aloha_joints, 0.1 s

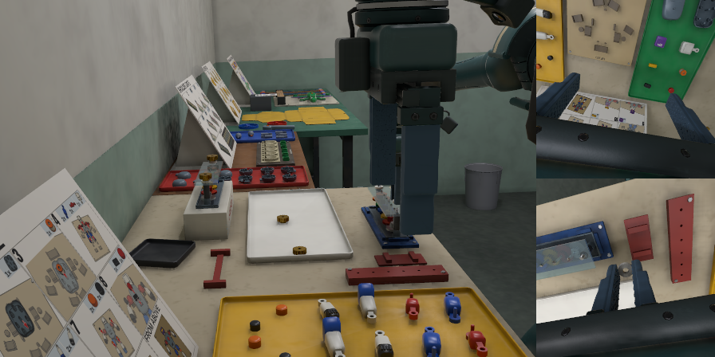R joints 63 63 -68 140 -100 97 -108, 297 -218 117, 0 0 -100, -3 100 0, 17. L joints -25 125 31 97 121 -88 23, 426 376 305, 0 0 -100, 0 100 0, 110. Torso joints 379. Base. Camera 514 790 429, 2 -97 -26, -100 -1 -4
[-0.434, 2.174, 0.545, 1.697, 2.111, -1.534, 0.407, 1.00, 1.102, 1.106, -1.188, 2.435, -1.738, 1.696, -1.894, 0.15, 0.379, 0.000, 0.000, 0.000]

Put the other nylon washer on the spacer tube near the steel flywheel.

[-0.434, 2.174, 0.545, 1.697, 2.111, -1.534, 0.407, 1.00, 1.080, 1.243, -1.163, 2.454, -1.714, 1.651, -1.998, 0.00, 0.379, 0.000, 0.000, 0.000]
